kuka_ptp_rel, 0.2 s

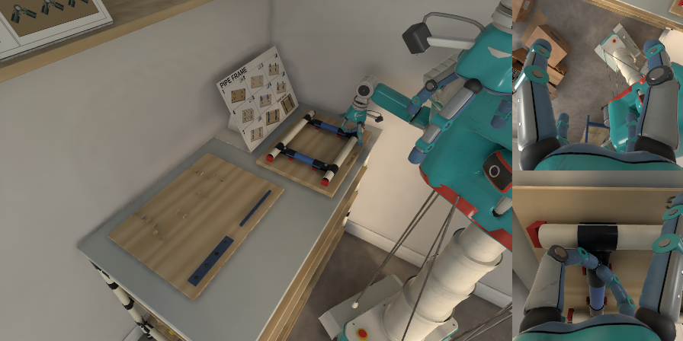R joints -40 8 65 118 41 -102 -43, -41 -597 850, 4 -6 -100, 97 -26 5, 3, tips 0 -9 111, 94 0 111, 0 7 110, -96 0 108. L joints 132 18 -76 41 -57 115 -31, 417 -17 1390, 0 0 -100, 0 -100 0, 126, tips 0 73 123, 73 0 123, 0 -73 123, -73 0 123. Torso joints 523. Base. Camera 770 129 1616, -33 -64 -70, -89 45 0

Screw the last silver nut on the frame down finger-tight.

R: PTP_REL {A1 -2.43, A2 1.53, A3 -1.40, A4 0.71, A5 2.66, A6 0.56, A7 3.41}
R: GRIP(7.2)
L: PTP_REL {A1 -0.21, A2 0.33, A3 0.02, A4 0.64, A5 0.03, A6 -0.24, A7 0.21}
SET_torso({t1 1.1})
